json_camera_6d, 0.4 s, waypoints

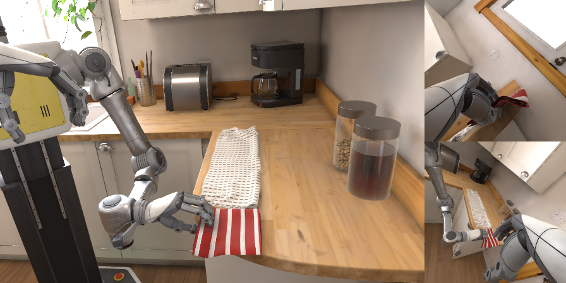R -270 -27 497, 12 90 41, 78 -34 53, 71, tips 12 7 134, 25 95 135, 7 95 135, -12 95 131. L -23 212 753, 85 51 11, -51 76 40, 16, tips 18 -45 132, 24 -77 135, 7 -77 134, -11 -75 131. Camera 492, -7 -92 -38
{"right": {"position": [-0.270, -0.027, 0.497], "rotation": [-0.619, -0.258, 0.742, 0.777, -0.342, 0.529], "gripper": 0.071, "thumb": [0.012, 0.007, 0.134], "index": [0.025, 0.095, 0.135], "middle": [0.007, 0.095, 0.135], "ring": [-0.012, 0.095, 0.131]}, "left": {"position": [-0.023, 0.212, 0.753], "rotation": [-0.116, 0.396, -0.911, -0.511, 0.763, 0.397], "gripper": 0.016, "thumb": [0.018, -0.045, 0.132], "index": [0.024, -0.077, 0.135], "middle": [0.007, -0.077, 0.134], "ring": [-0.011, -0.075, 0.131]}}

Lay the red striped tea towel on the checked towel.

{"right": {"position": [-0.270, -0.027, 0.497], "rotation": [-0.619, -0.258, 0.742, 0.777, -0.341, 0.529], "gripper": 0.071, "thumb": [0.012, 0.008, 0.134], "index": [0.025, 0.095, 0.135], "middle": [0.007, 0.094, 0.135], "ring": [-0.012, 0.095, 0.131]}, "left": {"position": [-0.025, 0.157, 0.732], "rotation": [-0.116, 0.398, -0.910, -0.518, 0.758, 0.397], "gripper": 0.001, "thumb": [0.017, -0.057, 0.127], "index": [0.024, -0.067, 0.133], "middle": [0.007, -0.072, 0.133], "ring": [-0.011, -0.071, 0.130]}}
